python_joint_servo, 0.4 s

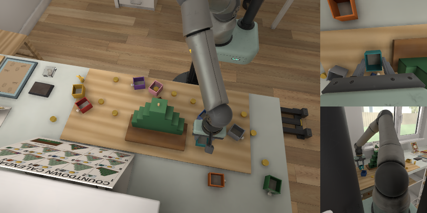R joints 34 51 48 98 -47 52 32, 581 -10 60, 0 0 -100, 3 -100 0, 46. Torso joints 474. Base. Camera 858 -149 819, -45 -7 -89, -18 98 2
arm.servo_j([0.599, 0.897, 0.835, 1.715, -0.817, 0.913, 0.550])
arm.gripper.move(0.046)
torso.move(0.474)
base.move(0.000, 0.000, 0.000)

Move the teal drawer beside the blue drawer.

arm.servo_j([0.575, 0.914, 0.802, 1.728, -0.832, 0.874, 0.597])
arm.gripper.move(0.043)
